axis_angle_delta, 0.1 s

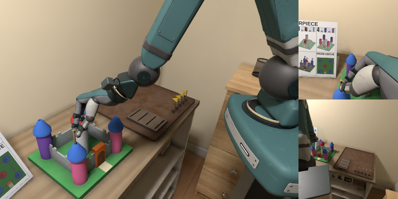R 565 39 200, 33 48 -81, 77 -64 -7, 0, tips 15 38 125, 17 51 126, 6 43 69. Base. Camera 402 454 557, -4 -86 -51, -100 -1 9

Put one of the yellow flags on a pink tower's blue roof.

position: 0.0 0.0 0.0; rotation: 0.71 0.03 0.71 0.2; thumb: 0.0 -0.3 0.0; index: 0.0 0.1 0.0; middle: 0.0 0.0 0.1
base: 0.0 0.0 0.0
